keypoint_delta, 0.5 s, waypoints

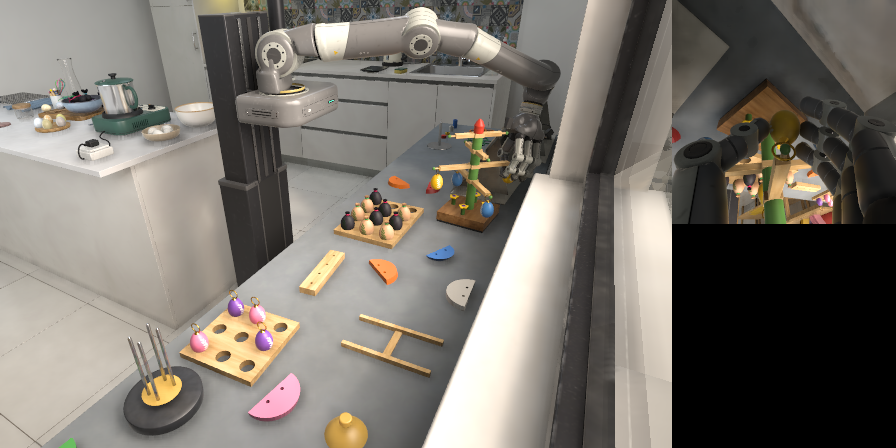R 518 498 1222, -26 94 -23, 21 -18 -96, 32, tips 0 -28 175, 30 25 177, 0 27 178, -30 25 177. Base. Camera 1451, -2 48 88, 100 3 0

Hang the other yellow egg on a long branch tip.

R497504500495496485490500512t500501500i500501500m500496499r500501500 B500500500
